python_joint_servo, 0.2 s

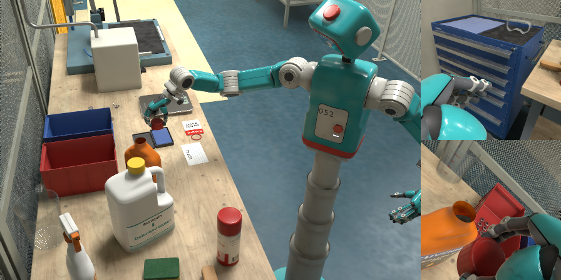R joints 9 64 25 83 46 -76 33, 320 -475 242, 20 9 -98, 65 -76 7, 32, tips 10 9 82, 15 50 83, 4 53 82, -7 28 37, -14 28 34. L joints -25 40 38 119 94 -63 20, 266 235 205, 14 -81 -57, -98 -17 0, 63, tips 10 8 81, 14 -70 82, 3 -70 83, -8 -70 80, -19 -69 68. Torso joints 520. Camera 1174 227 988, -69 -41 -60, -51 86 0
right.servo_j([0.162, 1.125, 0.442, 1.456, 0.804, -1.322, 0.576])
right.gripper.move(0.032)
right.move_thumb(0.010, 0.009, 0.082)
right.move_index(0.015, 0.050, 0.083)
right.move_middle(0.004, 0.053, 0.082)
right.move_ring(-0.007, 0.028, 0.037)
right.move_little(-0.014, 0.028, 0.034)
left.servo_j([-0.441, 0.692, 0.671, 2.086, 1.644, -1.103, 0.358])
left.gripper.move(0.063)
left.move_thumb(0.010, 0.008, 0.081)
left.move_index(0.014, -0.070, 0.082)
left.move_middle(0.003, -0.070, 0.083)
left.move_ring(-0.008, -0.070, 0.080)
left.move_little(-0.019, -0.069, 0.068)
torso.move(0.520)

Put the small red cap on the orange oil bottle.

right.servo_j([0.416, 1.199, 0.214, 1.261, 0.862, -1.270, 0.506])
right.gripper.move(0.018)
right.move_thumb(0.011, 0.024, 0.080)
right.move_index(0.015, 0.044, 0.082)
right.move_middle(0.004, 0.045, 0.081)
left.servo_j([-0.443, 0.691, 0.673, 2.087, 1.644, -1.104, 0.357])
left.move_index(0.014, -0.069, 0.082)
